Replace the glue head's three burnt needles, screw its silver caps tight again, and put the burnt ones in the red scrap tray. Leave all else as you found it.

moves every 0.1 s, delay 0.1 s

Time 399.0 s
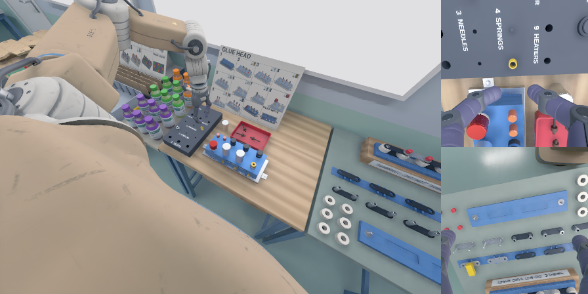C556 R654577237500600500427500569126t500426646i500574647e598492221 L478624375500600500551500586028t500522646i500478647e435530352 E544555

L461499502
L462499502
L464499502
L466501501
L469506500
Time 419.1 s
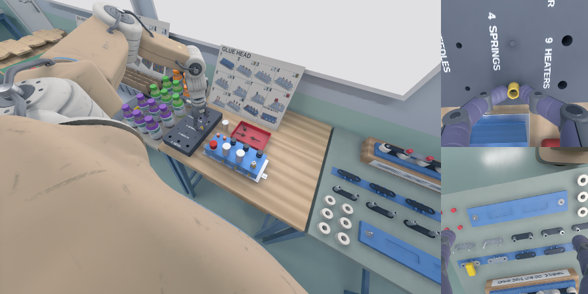C556 R654576237500600500427500569126t500426646i500574647e598492221 L477640376500600500551500586009t500512646i500486646e439537353 E544555

hold
hold
Li500509497
L500498498t500496499i500506498
L500498497t500497499i500504499
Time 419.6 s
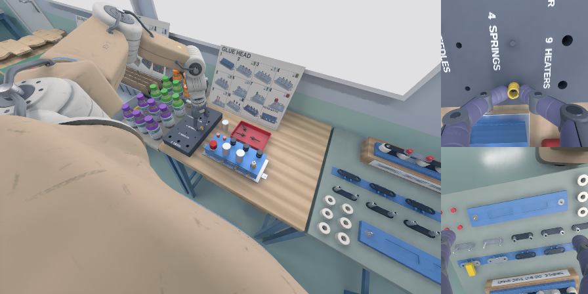C556 R654576237500600500427500569126t500426646i500574647e598492221 L477640376500600500551500586009t500512646i500486646e439537353 E544555

hold
hold
L500497498
L500495499
L500493499
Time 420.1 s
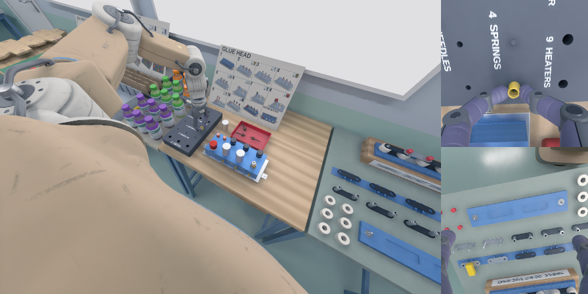C556 R654576237500600500427500569126t500426646i500574647e598492221 L477640376500600500551500586010t500512646i500486647e439537353 E544555

L500492499
L500491499
L500490499
L500486499
L499482500
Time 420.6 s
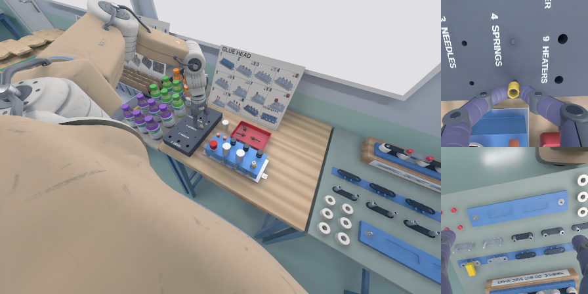C556 R654576237500600500427500569126t500426646i500574647e598492221 L477636376500600500551500586010t500512646i500486647e438536353 E544555

L500478499
L500476498
L502474496
L504473493
L509474489
